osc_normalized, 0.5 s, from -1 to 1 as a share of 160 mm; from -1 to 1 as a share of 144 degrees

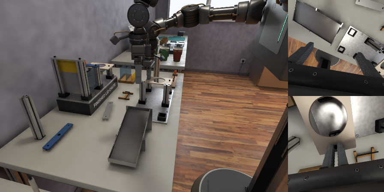R 648 -210 904, 0 0 -100, -3 100 0, 9. L 586 165 1067, 0 0 -100, 30 -95 0, 110. Base. Camera 385 748 1301, 26 -84 -47, -95 -30 1

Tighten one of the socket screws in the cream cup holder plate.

[0.001, 0.001, 0.002, 0.000, 0.000, 0.120, 0.64, 0.000, 0.000, 0.000, 0.000, 0.000, 0.000, -1.00, 0.000, 0.000, 0.000]
